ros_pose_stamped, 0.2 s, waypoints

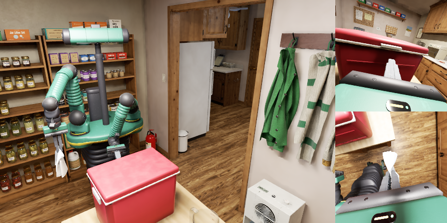R 328 -370 335, 0 0 -100, 0 -100 0, 5. L 467 -89 231, 97 -25 -7, -25 -97 0, 0. Base. Camera 1546 -490 944, -77 53 -34, 57 82 -1
right_pose: {position: {x: 0.3284, y: -0.3699, z: 0.3350}, orientation: {x: 1.000, y: 0.000, z: 0.000, w: 0.000}}
right_gripper: {position: 0.0053}
left_pose: {position: {x: 0.4665, y: -0.0887, z: 0.2306}, orientation: {x: 0.726, y: -0.091, z: 0.676, w: 0.085}}
left_gripper: {position: 0.0000}
base: {forward: 0.0000, left: 0.0000, turn_left: 0.000}

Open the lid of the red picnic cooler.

right_pose: {position: {x: 0.3288, y: -0.3700, z: 0.3350}, orientation: {x: 1.000, y: 0.000, z: 0.000, w: 0.000}}
right_gripper: {position: 0.0048}
left_pose: {position: {x: 0.4672, y: -0.0885, z: 0.2303}, orientation: {x: 0.726, y: -0.092, z: 0.676, w: 0.084}}
base: {forward: 0.0001, left: 0.0002, turn_left: 0.000}
